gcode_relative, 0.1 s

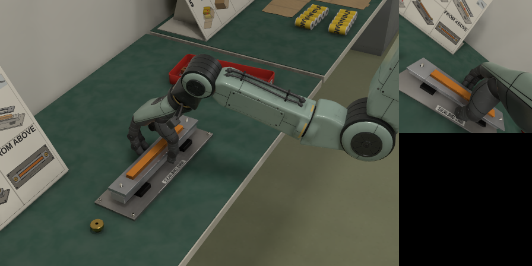R 581 273 899, 0 -1 -100, 96 28 -1, 62, tips 19 16 148, 31 96 150, 8 97 150, -13 49 80. Camera -263 871 1737, 60 -52 -61, -68 -74 -4

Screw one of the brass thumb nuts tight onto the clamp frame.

G91 G1 X-0.6 Y-0.8 Z3.0 A0.0 B0.0 C0.0 S61.6
